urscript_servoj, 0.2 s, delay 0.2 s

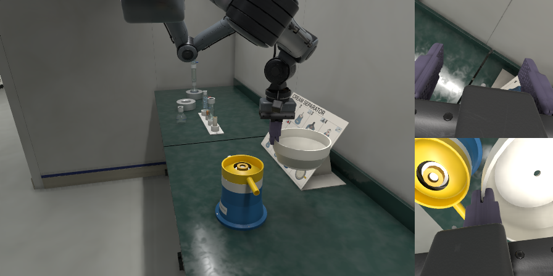R joints 40 65 -70 119 -75 -30 61, 313 -308 280, 0 0 -100, 97 -26 0, 2. L joints 16 22 -12 116 24 -94 14, 573 334 501, 61 25 -75, 40 -92 2, 94. Torso joints 768. Base. Camera -40 -1040 642, 18 89 -41, 98 -21 -2
servoj([0.6990, 1.1263, -1.2279, 2.0689, -1.3070, -0.5200, 1.0719]) # right
rq_move(250) # right
servoj([0.2855, 0.3892, -0.2179, 2.0266, 0.4233, -1.6345, 0.2515]) # left
rq_move(0) # left
set_torso([0.768])
set_base([0.000, 0.000, 0.0000])

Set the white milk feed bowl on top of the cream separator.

servoj([0.6338, 1.1549, -1.2569, 2.2033, -1.2902, -0.6061, 1.1632]) # right
rq_move(255) # right
servoj([0.2859, 0.3902, -0.2192, 2.0265, 0.4235, -1.6342, 0.2528]) # left
